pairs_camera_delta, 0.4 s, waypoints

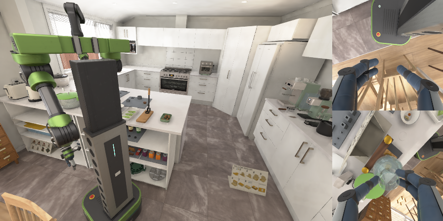R -911 -419 1572, -4 90 43, 49 39 -77, 33, tips 0 -25 144, 12 25 146, -12 27 146. L -683 406 1011, -4 90 43, 78 30 -55, 40, tips 0 29 145, 12 -28 146, -12 -28 146. Base. Camera 1675, 4 -90 -44

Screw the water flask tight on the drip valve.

R: position x=-1 y=+0 z=+0 rotation rx=-1.9 ry=+44.3 rz=+21.3 grip=-15 thumb thumb_x=+0 thumb_y=+28 thumb_z=-13 index index_x=+0 index_y=-24 index_z=-8 middle middle_x=+0 middle_y=-26 middle_z=-9 | L: position x=+0 y=+0 z=+0 rotation rx=+0.0 ry=+0.0 rz=+0.0 grip=+1 thumb thumb_x=+0 thumb_y=+0 thumb_z=+0 index index_x=+0 index_y=+1 index_z=+0 middle middle_x=+0 middle_y=+1 middle_z=+0 | base forward=+0 left=+0 turn_left=+0.0
